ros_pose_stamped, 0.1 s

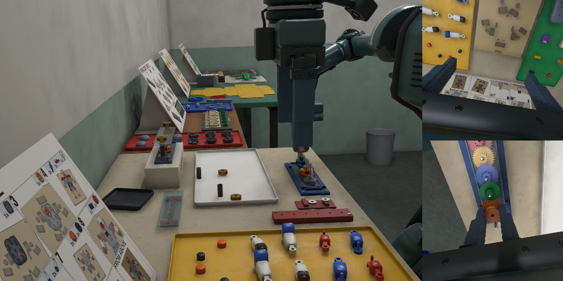R 288 -316 79, 0 0 -100, 100 6 0, 22. L 426 376 305, 0 0 -100, 0 100 0, 110. Base. Camera 514 904 429, 2 -97 -26, -100 -1 -4
right_pose: {position: {x: 0.2882, y: -0.3156, z: 0.0786}, orientation: {x: -0.686, y: -0.728, z: 0.000, w: 0.002}}
right_gripper: {position: 0.0215}
left_pose: {position: {x: 0.4256, y: 0.3755, z: 0.3052}, orientation: {x: 0.000, y: 1.000, z: 0.000, w: 0.000}}
left_gripper: {position: 0.1100}
base: {forward: 0.0000, left: 0.0000, turn_left: 0.000}

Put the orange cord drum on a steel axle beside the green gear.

right_pose: {position: {x: 0.2882, y: -0.3156, z: 0.0768}, orientation: {x: -0.686, y: -0.728, z: -0.001, w: 0.001}}
right_gripper: {position: 0.0123}
base: {forward: 0.0001, left: 0.0000, turn_left: 0.000}
